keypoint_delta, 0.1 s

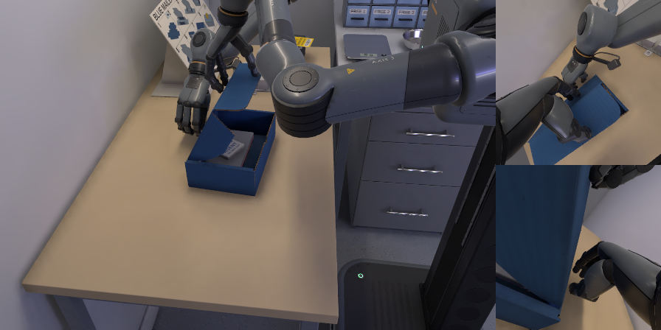R -150 645 961, -5 98 -17, -33 -17 -93, 21, tips 17 28 123, 25 66 125, 6 66 124, -14 66 121. L -31 476 923, 43 90 -13, 86 -45 -25, 74, tips 17 -10 124, 28 -99 126, 6 -102 124, -17 -93 121. Base. Camera 699, -2 63 78, 100 3 0

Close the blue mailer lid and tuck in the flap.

R500500500498499496501501505t500500500i500500500m500500500r500500500 L502515500485509504506494498t500494500i500505500m500508500r500502500 B500500500
